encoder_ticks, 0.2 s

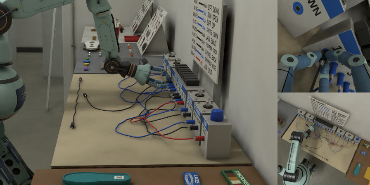R joints -20 59 100 23 -59 51, 657 173 832, 95 0 -33, 17 -86 48, 8, tips 0 -12 145, 11 6 144, -9 6 145. Torso joints 280. Base. Camera 401 -1763 1344, 7 96 -28, 100 -6 2
1820,2724,3185,2306,1374,2633,8,0,-12,145,11,6,144,-9,6,145,280,0,0,2048

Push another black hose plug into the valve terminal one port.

1821,2725,3184,2303,1375,2634,10,0,7,134,-12,-7,128,14,-8,128,280,0,0,2048
